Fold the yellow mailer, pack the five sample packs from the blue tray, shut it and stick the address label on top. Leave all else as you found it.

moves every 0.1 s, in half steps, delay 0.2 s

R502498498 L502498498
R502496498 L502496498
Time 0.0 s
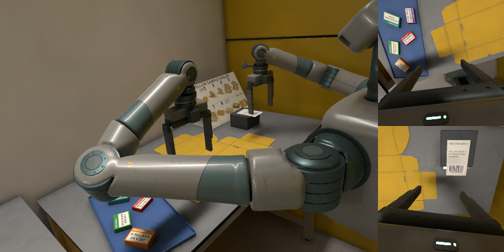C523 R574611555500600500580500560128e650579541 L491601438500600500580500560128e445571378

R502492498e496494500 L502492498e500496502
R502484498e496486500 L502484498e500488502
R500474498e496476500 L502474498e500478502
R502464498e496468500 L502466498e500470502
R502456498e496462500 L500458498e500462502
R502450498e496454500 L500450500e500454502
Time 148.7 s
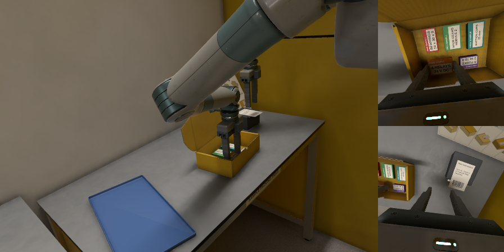C523 R564606561500600501560499580061e639497554 L529638488501600499559500580074e487546418

L500504496500500502509
hold
L498498498
hold
hold
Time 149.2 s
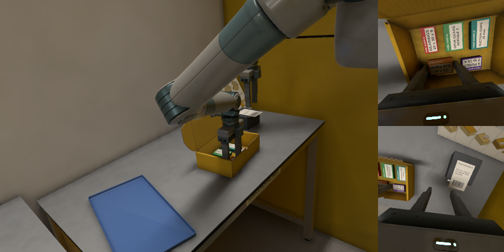C523 R564606561500600501560499580061e639497554 L529642488500600499560501580083e489548418

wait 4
L500498496
hold
hold
R488488497496474510496 L500454496
R474480493493450518493 L500410498
R466474491491432524500 L498372500
R462472490491426526496 L496368496500502498493e458440506
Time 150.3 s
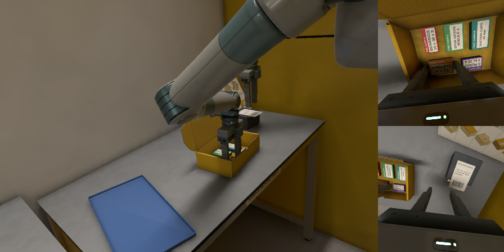C523 R563605561499600500557500582057e639498554 L528640488500600499560501580083e488548417

R464470492491424528500 L477380485504518498500e447434488
R464470492489424528500 L459400474510536498486
R464470490489424528500 L434424459516558497500
R463470486489424528494 L420444449520572495489
R463468486491424528500e482522495 L411454444522578495500
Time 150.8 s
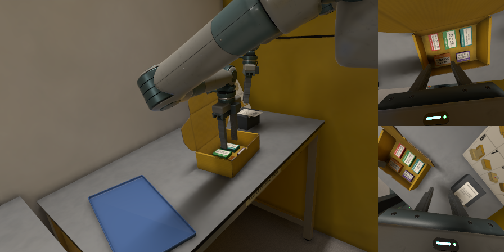C523 R556600560483598488507513599050e644499554 L525615487500600503566498575064e478535415

R465470487491424528497 L409458444522580495489
R466472489491424528500 L410458446524582497500
R466478491489426526500 L410458450524582497500
R452492498489434526500 L412456462528578495500
R434504505489444525500 L415454474530572495500e474446403
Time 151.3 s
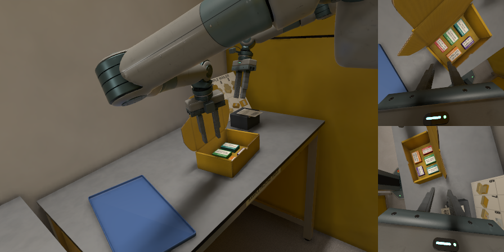C523 R548594557476592469450516585041e641504553 L507605476509598516595487527042e463523391

R444510504491462518500 L415452488534568495500
R466506501 L418452496536566494503
L423464513538564492500
L428484539536560492495
L444500548530548495500
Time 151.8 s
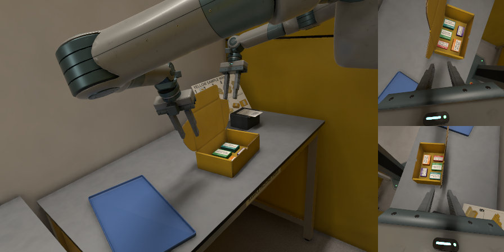C523 R537595558477585453421512560041e624512548 L488596471525593528594484471045e457512371

L466506538520530497500
hold
hold
hold
R504496496
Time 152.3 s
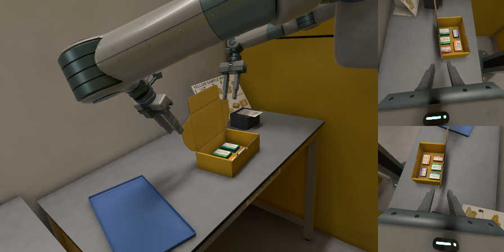C523 R537595558477585453421511560041e624512548 L477594478539585535580488441040e458515372

R502498498500498500500
R502498498
hold
hold
hold
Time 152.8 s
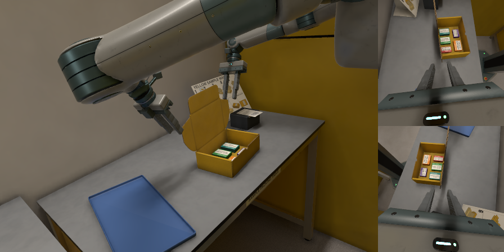C523 R537594558477585453420511559041e623512548 L477594478539585536580489441040e458515371

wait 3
L504498500
hold
L504498500
hold
hold
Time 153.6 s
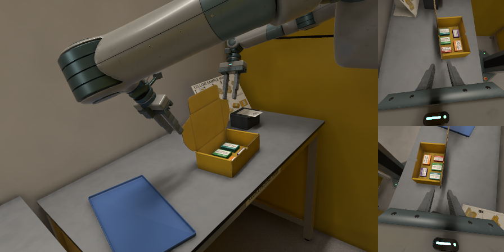C523 R537594558477585453420511559041e624512548 L477594478539585536580489441040e458515371

R495528482502500502500 L517528511
R489556466502500502489e483530485 L531554523500500502490
R486570457502500502500e483538481 L537570528
R486562463e479534481 L531560525502500504500
R493538474 L521538515
R497518486500500502500
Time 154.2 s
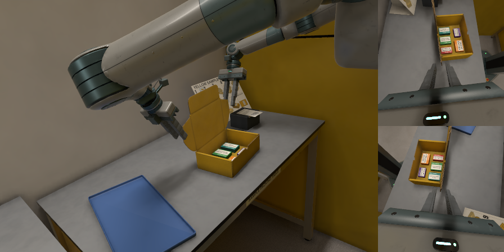C523 R535603553477586454420510559030e623515547 L481603482538585535580489441030e459519375

R502502494
L504498500
hold
R502498500500500500470 L502498500500500500470
hold
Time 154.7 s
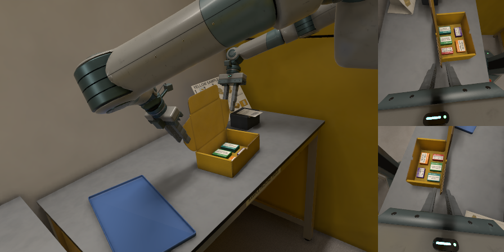C523 R534607551476585454420509559030e622518545 L483607483537585536580490441030e460522377

R502498498 L502498498
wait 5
R502496496
hold
hold
hold
R510496492502524500500 L512498493498476502500
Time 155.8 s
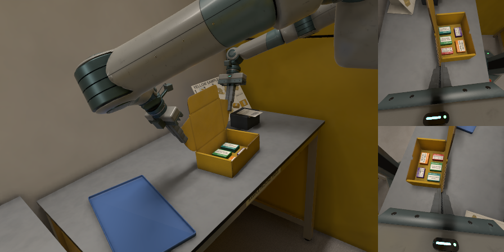C523 R534607551476585454420510559002e622518545 L483607483537585536580490440002e460522377

R517496483504546498500 L522498489496454504500
R525496475506564498500 L531496485494436506500e500504462
R527494471508566500500e597470528 L537498486496432506500e512532461
R523496469508566502500e581464522 L538498488498434506500e523554469
R519498469508564502500 L538500490498436506500e527562483
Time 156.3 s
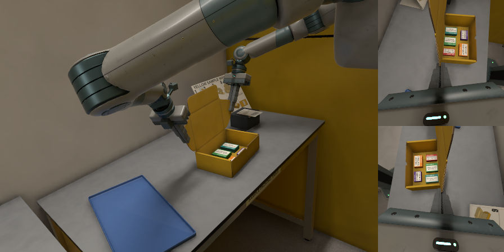C523 R537607549466587464438508578002e633517549 L486606481525587543593492463002e460521372

R517498467506560504500e550478510 L536500494500440506500
R516500465506556506500e546508500 L536502496502442508500
R514502463506554506500e548544488 L536502498502444508500
R512504463506556508500e549576476 L536504500504442508500
R510504462507558512500e546600464 L538506502506442510500
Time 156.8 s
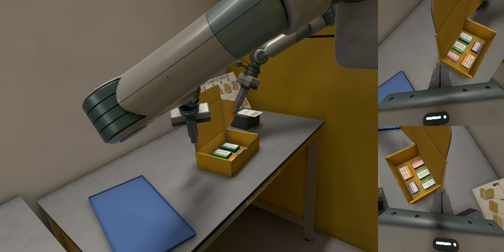C523 R540606542452587488479502598002e649511552 L493606480497587550600498508002e465533367

R506508462507562514500e538610454 L540508504511438512500
R506508462507564518500e526610449 L542510504513438511500
R502510462507564520500 L540512506517436511500
R502514462509562524500 L540514508521438513500
R502518462509560530500 L540518506525440517500
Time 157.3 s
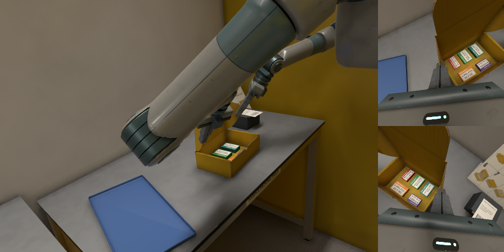C523 R542608535445582517525496597002e659530545 L501607481468582548586503551002e477550374

R504522462512556538500 L540524504529444521500
R509530466516546545500 L540530498535454528500e603576526
R515536469522532551500 L538538492540468536500e592564508
R519540477530516553500e560584401 L529542487538486544500e574548491
R521542483534502549500 L523544483534498547500e557536483
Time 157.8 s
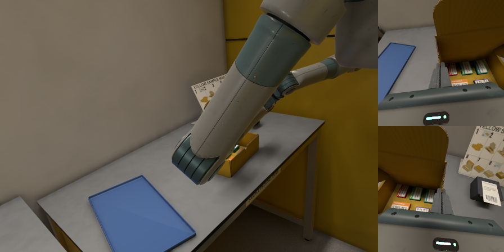C523 R543612527439564547562501579002e661555528 L508612482437564545557499582002e498570384

R517532487527496533500 L515532485524502535500
R512518489517496517500 L510518490511502520500
hold
hold
hold
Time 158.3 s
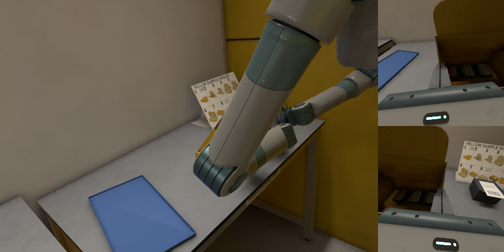C523 R546618524427536558563503578002e671568512 L512618480424536553556496583002e509577381

hold
L500498498500500500500
hold
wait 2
L502498498500500500514
L502500498500500500512
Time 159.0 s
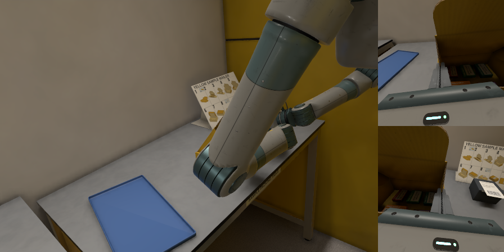C523 R546618524427536558563503578002e672568511 L512618480424536553556496583002e509577381

L502502500
hold
L510500494
L535496474
L558494449e525514479
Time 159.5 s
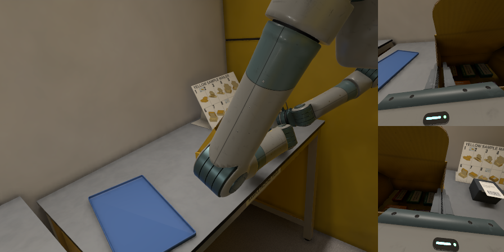C523 R546619524427535558563503578002e672568511 L512619480424536553556496583014e510577381

L563492425
L542488414498502500503e511508437
L500480418490510494500
L463468436481520487505
L442454464469532475500
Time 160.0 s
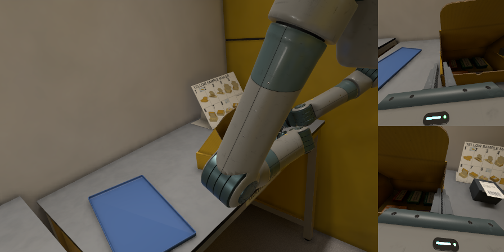C523 R546619524426535558562503578002e672568511 L522618468424537554557497582017e513580374

R500500500 L440446491459542468505e354394460
L446442502454548464500e361386470
L452440506454550464506e373382476
L460438510456550466500
L467432515459550468510
